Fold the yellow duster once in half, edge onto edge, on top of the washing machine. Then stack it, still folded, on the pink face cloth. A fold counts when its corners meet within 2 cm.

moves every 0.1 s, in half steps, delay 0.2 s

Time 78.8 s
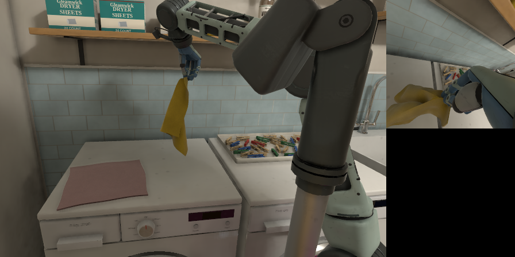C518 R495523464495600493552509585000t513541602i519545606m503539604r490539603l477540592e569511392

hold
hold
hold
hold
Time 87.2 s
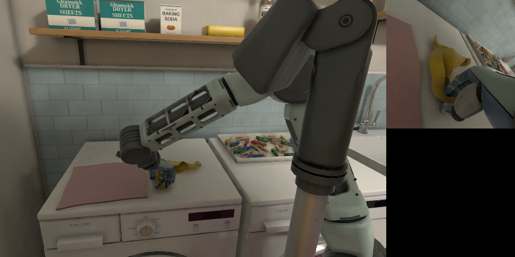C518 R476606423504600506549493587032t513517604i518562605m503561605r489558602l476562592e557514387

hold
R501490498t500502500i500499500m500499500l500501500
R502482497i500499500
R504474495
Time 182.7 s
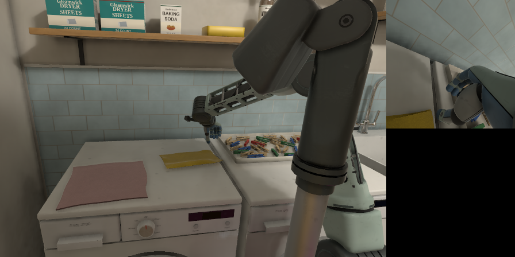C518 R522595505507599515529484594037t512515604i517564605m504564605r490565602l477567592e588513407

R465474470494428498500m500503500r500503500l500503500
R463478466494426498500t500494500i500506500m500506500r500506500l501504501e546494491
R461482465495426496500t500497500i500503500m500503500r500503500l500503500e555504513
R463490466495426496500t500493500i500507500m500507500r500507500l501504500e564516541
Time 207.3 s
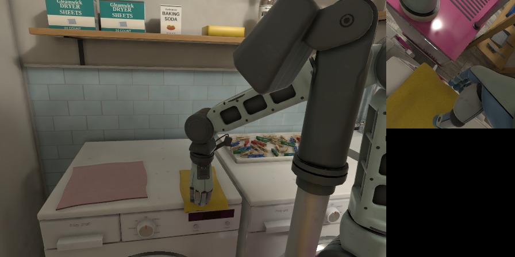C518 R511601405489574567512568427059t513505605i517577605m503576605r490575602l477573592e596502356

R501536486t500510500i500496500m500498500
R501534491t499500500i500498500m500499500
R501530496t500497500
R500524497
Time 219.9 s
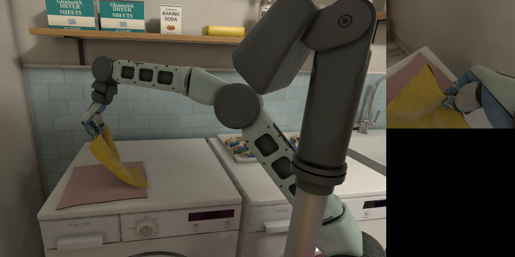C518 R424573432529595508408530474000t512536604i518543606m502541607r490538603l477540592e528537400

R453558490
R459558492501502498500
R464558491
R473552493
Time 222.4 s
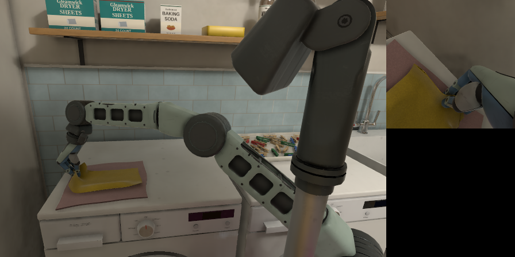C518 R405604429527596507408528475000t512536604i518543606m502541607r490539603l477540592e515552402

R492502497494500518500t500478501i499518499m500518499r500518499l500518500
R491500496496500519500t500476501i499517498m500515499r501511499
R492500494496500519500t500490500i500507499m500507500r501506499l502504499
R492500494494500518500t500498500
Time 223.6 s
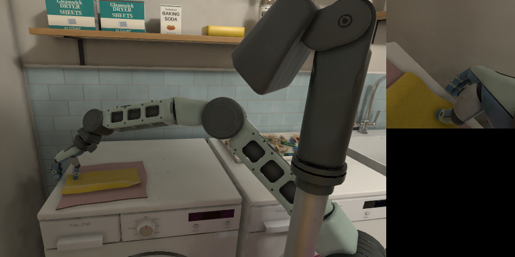C518 R398605427492600497404492474035t513516605i518563605m504563605r489563602l477564592e525545409

R503488500
R501476498
R501462498
R504450498
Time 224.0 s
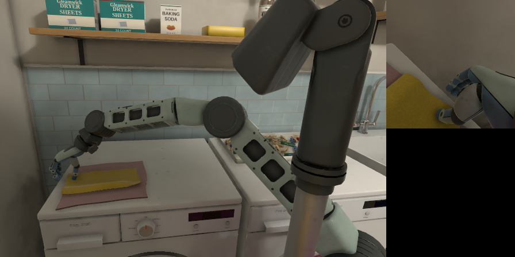C518 R397604427489599497404488474035t513516605i518563605m504563605r489563602l477564592e526544409

R511438498
R519436501
R514458501
hold
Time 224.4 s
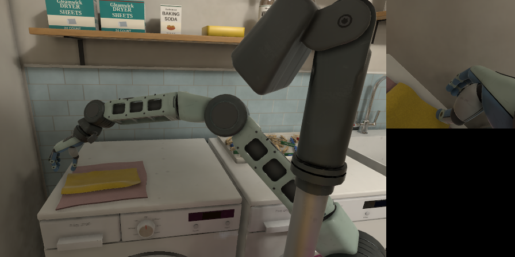C518 R398593427488599497404488474035t513516605i518563605m504563605r489563602l477564592e528541407

hold
hold
R514488501500504500500t500499500r500501500l500501500
R528476503500508500500t500498500i500502500m500502500r500502500l500503500
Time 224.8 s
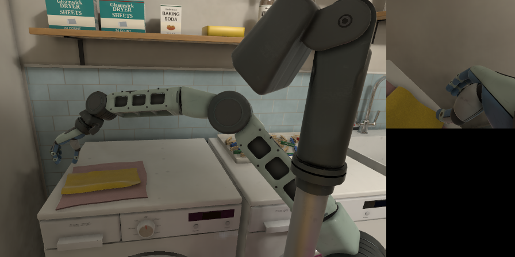C518 R399590427489599497404488474035t513516605i518563605m504563605r489563602l477564592e529540407

R544468504502510501500
R558466505502512501500t500497500i500503500m500503500r500503500l500503500
R576464508499514502500
R586466510499514502500t500497500i500503500m500503500r500503500l500503500
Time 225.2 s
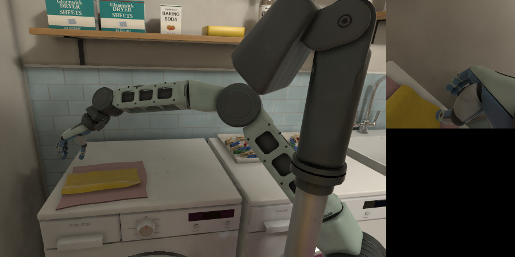C518 R408584428488599498403488481038t513514605i518565605m504565605r489565602l477567592e538531404

R593468511500512500500i500502500l500502500
R595472509500512500500t500497500i500503500m500503500r500503500l500503500
R596478510500514500500
R598480511500514500500t500497500i500503500m500502500r500503500l500502500
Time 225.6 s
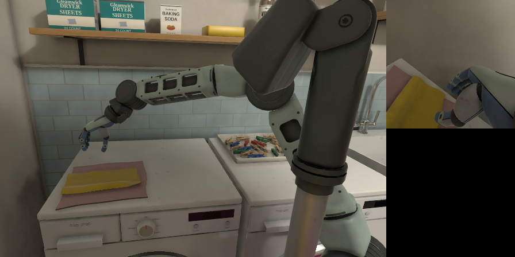C518 R427578431487599498401487490044t513511605i518568605m504568605r489568602l477570592e555519399

R596484510500514500500
R596486510500514500500t500497500i500503500m500503500r500503500l500502500
R596488510501514498500l500502500
R598490511501514498500t500497500i500503500m500503500r500503500l500503500
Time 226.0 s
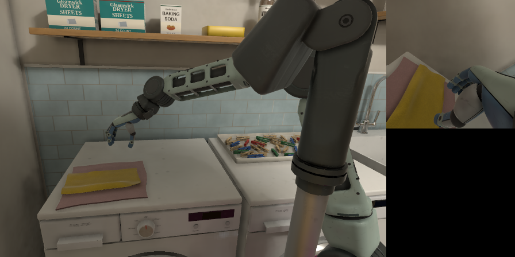C518 R448575434486599500401486501050t512508605i518571605m504570605r489571602l477573592e572510390

R596494510500514500500
R593494511500512500500i500501500
R582494510500508500500
R569496508
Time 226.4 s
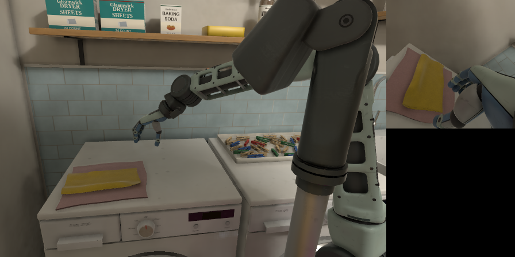C518 R469574437486599502402486512055t512506605i518573606m504573605r489574602l477576592e585505378

R553498506
R538498503
R517498500
hold
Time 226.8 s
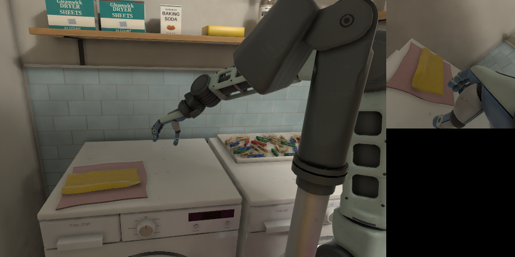C518 R481573438486599502402486513055t512505605i518573606m504573605r489574602l477576592e590503371

hold
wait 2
R500500497
hold
hold
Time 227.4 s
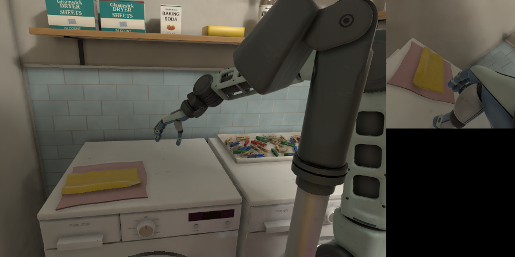C518 R482573438486599502402486513055t512505605i518573606m504573605r489574602l477576592e591503371

hold
hold
hold
hold
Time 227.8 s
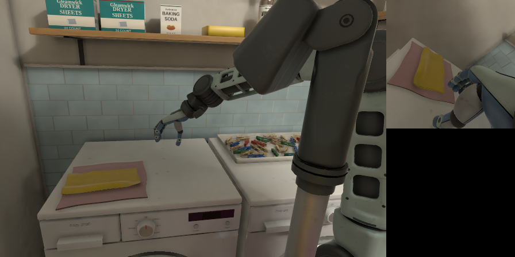C518 R482574438486599502402486513055t512505605i518573606m504573605r489574602l477576592e591503371

hold
hold
hold
hold
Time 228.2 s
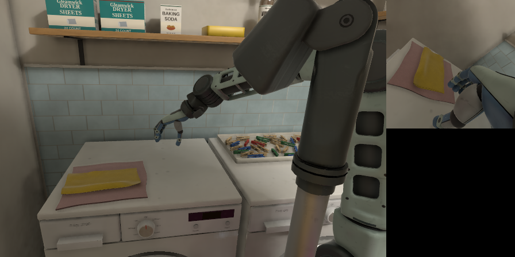C518 R482573438486599502402486513055t512505605i518573606m504573605r489574602l477576592e591503371

done
